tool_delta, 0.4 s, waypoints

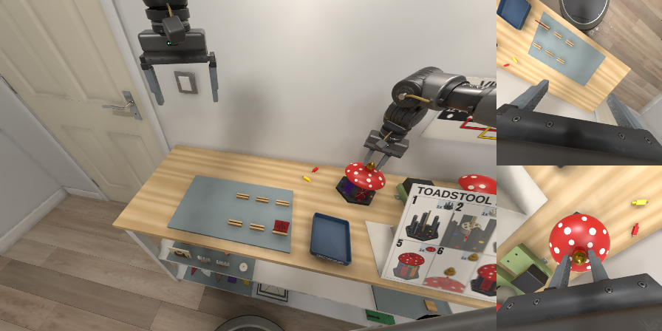R 455 472 490, 0 100 0, -82 0 57, 33. L -135 178 403, 0 100 0, -99 0 -13, 110. Base. Camera 630, 0 70 72, 100 0 0

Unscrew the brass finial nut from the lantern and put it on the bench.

R500501499500500500467 L500500500 B500500500
